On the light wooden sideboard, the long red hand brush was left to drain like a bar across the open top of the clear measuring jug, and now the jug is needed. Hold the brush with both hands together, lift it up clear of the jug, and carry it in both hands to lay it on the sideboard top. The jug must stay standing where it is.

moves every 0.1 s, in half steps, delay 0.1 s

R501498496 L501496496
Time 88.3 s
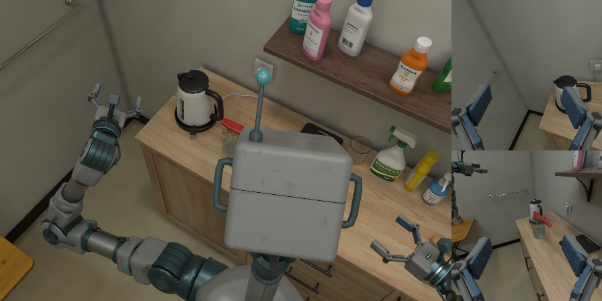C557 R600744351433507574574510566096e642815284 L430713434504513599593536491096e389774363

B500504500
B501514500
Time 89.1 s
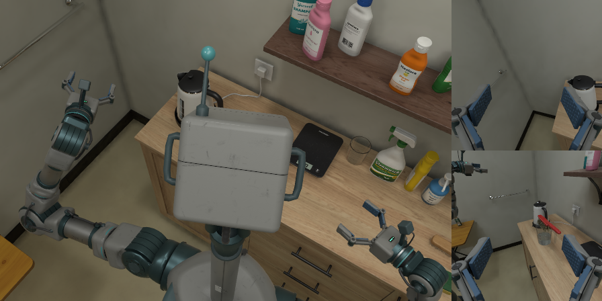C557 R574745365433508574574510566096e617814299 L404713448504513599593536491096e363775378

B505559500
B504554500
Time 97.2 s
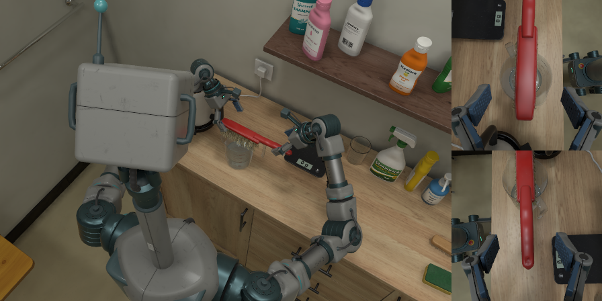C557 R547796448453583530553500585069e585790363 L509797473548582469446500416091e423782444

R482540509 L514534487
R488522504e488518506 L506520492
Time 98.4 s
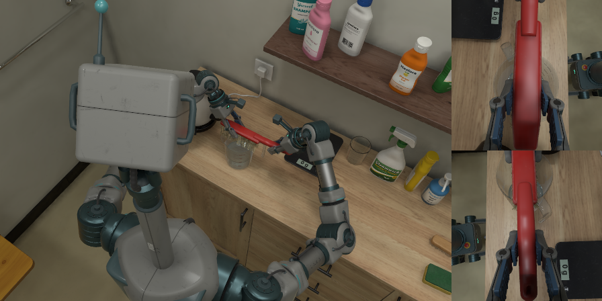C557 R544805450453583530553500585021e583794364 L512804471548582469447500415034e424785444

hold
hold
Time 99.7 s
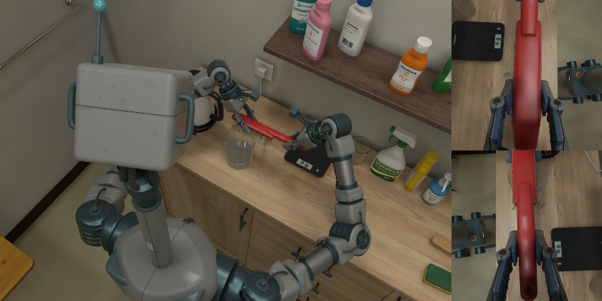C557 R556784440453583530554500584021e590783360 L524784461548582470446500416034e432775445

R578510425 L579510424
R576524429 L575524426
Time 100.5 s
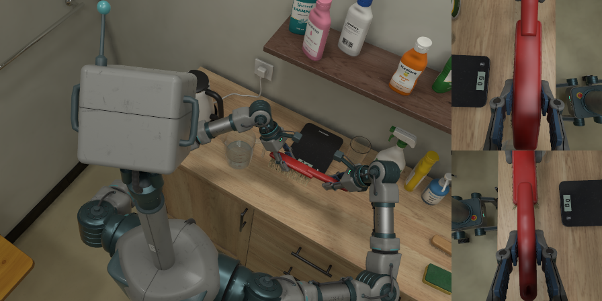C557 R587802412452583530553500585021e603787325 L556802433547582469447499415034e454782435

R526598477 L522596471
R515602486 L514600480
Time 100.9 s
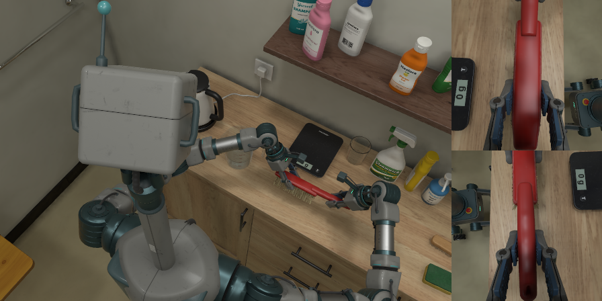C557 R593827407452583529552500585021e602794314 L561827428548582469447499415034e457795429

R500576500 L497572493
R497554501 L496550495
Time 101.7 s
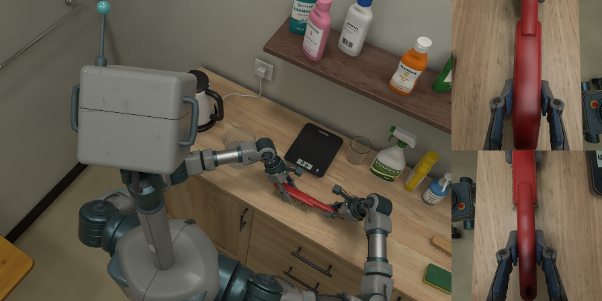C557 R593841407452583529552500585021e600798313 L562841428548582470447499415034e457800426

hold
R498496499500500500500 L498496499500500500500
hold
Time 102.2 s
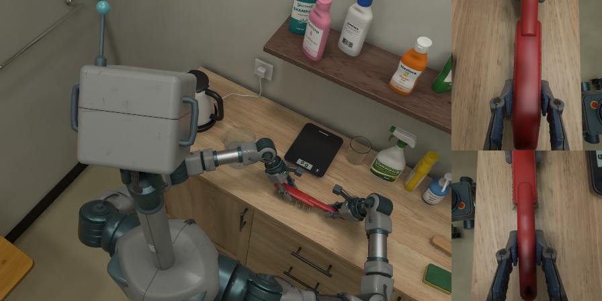C557 R593841407452583529552500585021e600798313 L562841428548582470448499415034e457800426

hold
R497496498 L497496498
hold
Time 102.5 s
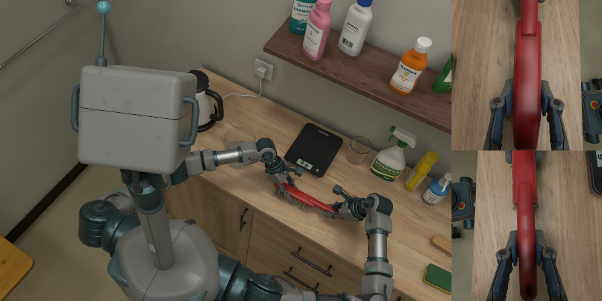C557 R593841407452583529552500585021e600798313 L562841428548582470447499415034e457800426

hold
hold
R496496499500500500529 L496496499500500500529
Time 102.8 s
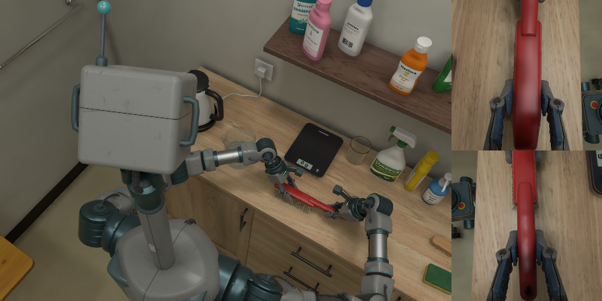C557 R593841407452583529552500585021e600798313 L562841428548582470447499415034e457800426

hold
hold
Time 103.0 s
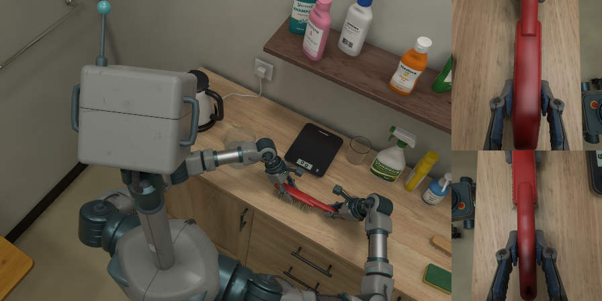C557 R593841407452583529552500585025e600798313 L562841428548582470447499415037e457800426

R498496499
R498494499 L496494499
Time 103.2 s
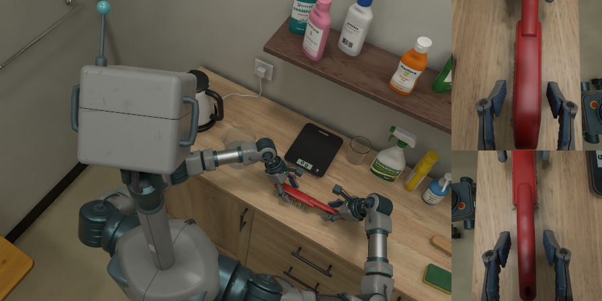C557 R593841407452583529552500585051e600798313 L562841428548582470447499415064e457800426

R498476499501502498500 L492476502501502498500
R501454498499504497518 L487454501501504498513
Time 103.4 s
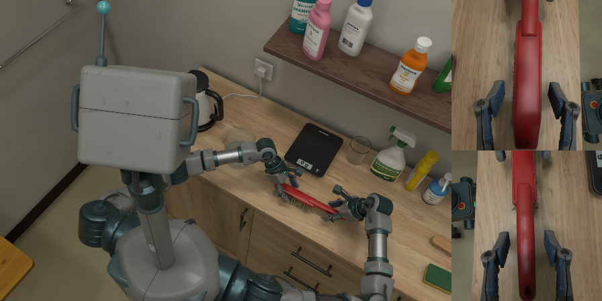C557 R593841407452583529552500585050e600798313 L562841428548582470447499415063e457800426

R505426493 L484426501
R503406485500500500540 L481406499500500500530
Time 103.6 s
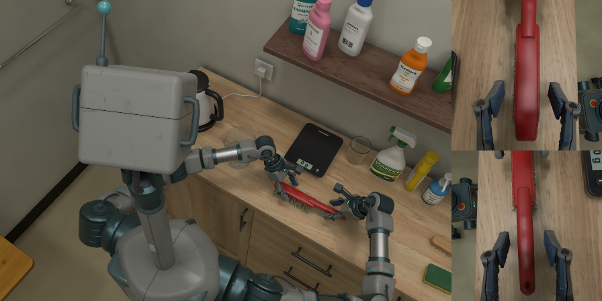C557 R594835407453583530554500584060e601795313 L561834428548582469446500416073e455797429

R494402462500500500529 L472402481
R484408443 L462408457
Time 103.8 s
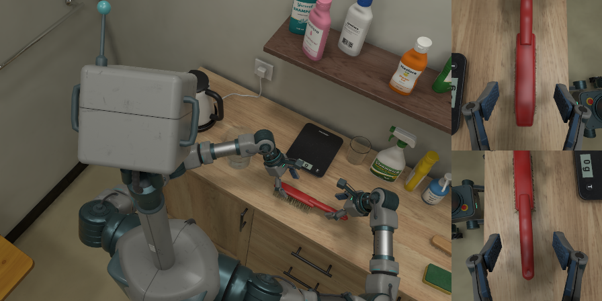C557 R595827406454583530554500584082e602793312 L559827428548582470446500416084e455795430

R477424431 L458422444
R477440435 L463440445
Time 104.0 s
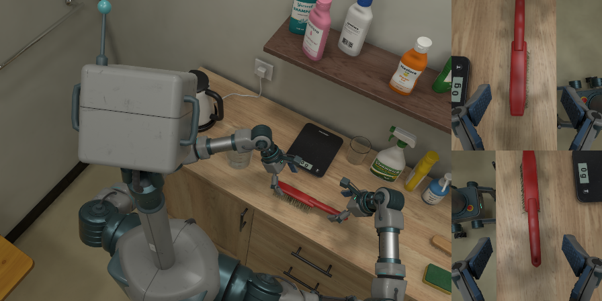C557 R593817400454583530554500584096e604787306 L556817424548582470447501415096e452792433

R483468461 L475466466
R492488487
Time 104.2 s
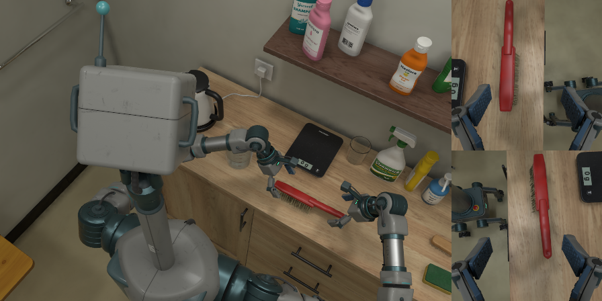C557 R591809392454584530554499584096e604780298 L551809417548583471447501415096e448791435

hold
hold
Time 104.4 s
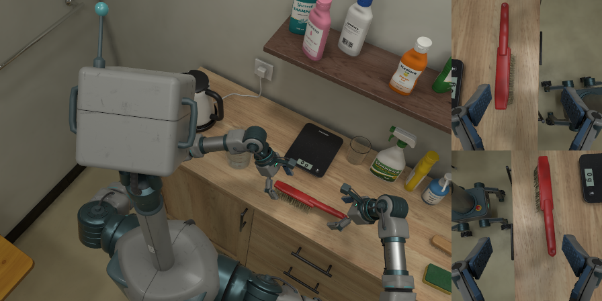C557 R590809391454583530554500584096e604780298 L550809417548583470447501415096e448791435

hold
L498496496
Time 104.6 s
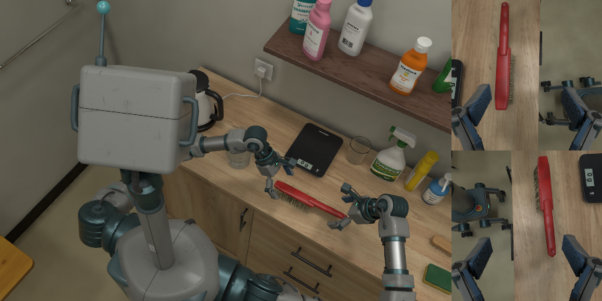C557 R591809391453583530554500584096e604780298 L551809417548583470446500416096e449791435

hold
hold
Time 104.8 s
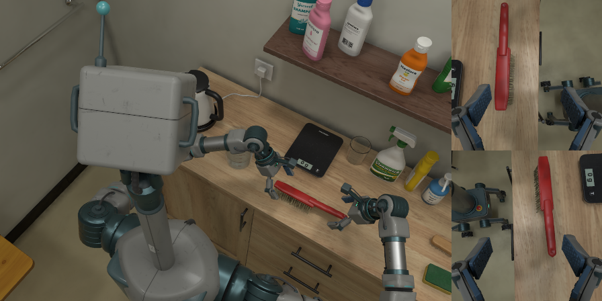C557 R590809391453583530554500584096e604780298 L551809417548582470446500416096e449791435

hold
hold
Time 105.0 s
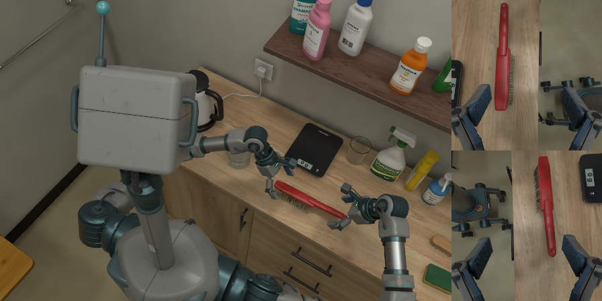C557 R590809391453583530554500584096e604780298 L551809417548583470446500416096e449791435

hold
hold
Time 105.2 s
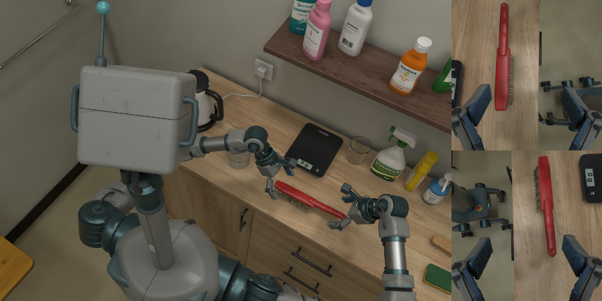C557 R590809391453583530554500584096e604780298 L551809417548583470446500416096e449791435

hold
hold
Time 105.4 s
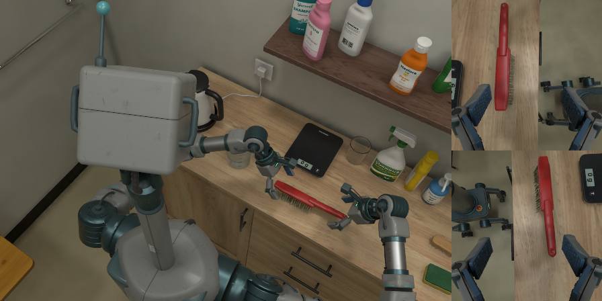C557 R590809391453583530554500584096e604780298 L551809417548583470446500416096e449791435

hold
hold
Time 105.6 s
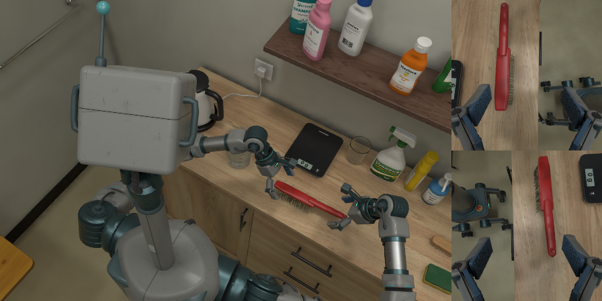C557 R590809391453583530554500584096e604780298 L551809417548583470446500416096e449791435

done
